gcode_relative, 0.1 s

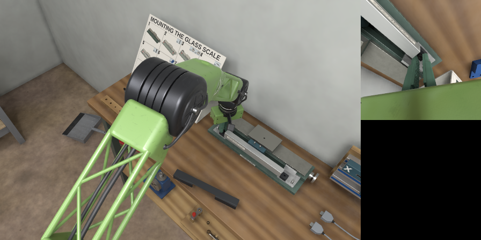R 1046 -35 911, 0 0 -100, -75 66 0, 10. Base. Camera 363 -242 1851, 54 32 -78, 51 -86 0

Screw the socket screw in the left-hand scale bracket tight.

G91 G1 X0.4 Y-0.8 Z0.4 A0.0 B0.0 C-0.3 S22.7
